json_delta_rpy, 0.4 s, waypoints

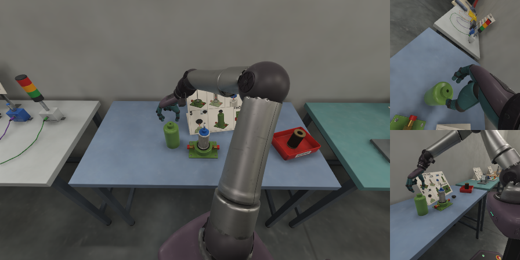R 592 -55 188, 0 -1 -100, 58 81 0, 52, tips 15 13 124, 24 80 125, 6 81 126, -10 40 66, -21 39 59. Base. Camera 13 115 742, 60 -32 -73, -47 -88 0

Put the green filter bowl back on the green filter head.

{"arm": {"position": {"x": 1.0, "y": 1.2, "z": -36.7}, "thumb": {"thumb_x": 0.1, "thumb_y": -0.3, "thumb_z": 0.0}, "index": {"index_x": 0.0, "index_y": 0.2, "index_z": 0.0}, "middle": {"middle_x": 0.0, "middle_y": 0.1, "middle_z": 0.0}, "ring": {"ring_x": 0.0, "ring_y": -0.1, "ring_z": 0.0}, "little": {"little_x": 0.1, "little_y": 0.0, "little_z": -0.3}}, "base": {"forward": 0.0, "left": 0.1, "turn_left": 0.0}}
